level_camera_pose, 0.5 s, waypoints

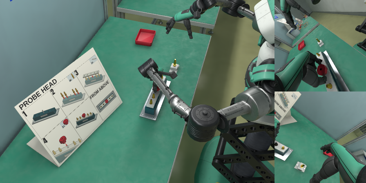R 207 816 1193, 0 100 0, -92 0 40, 96, tips 15 -12 123, 21 106 124, 4 106 125, -13 107 122, -28 104 102. L 93 948 968, 1 100 1, -32 1 -95, 27, tips 15 -18 125, 15 -76 126, 6 -43 74, -10 -40 66, -22 -39 60. Base. Camera 1036, 0 71 70, 100 0 0
R552704548500600500408500540096t500500500i500500500m500500500r500500500l500500500 L523737492501600501468501405027t500500500i500500500m500500500r500500500l500500500 B500500500

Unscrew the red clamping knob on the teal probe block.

L523737492501600501468501405006t500492500i501505500l500500499
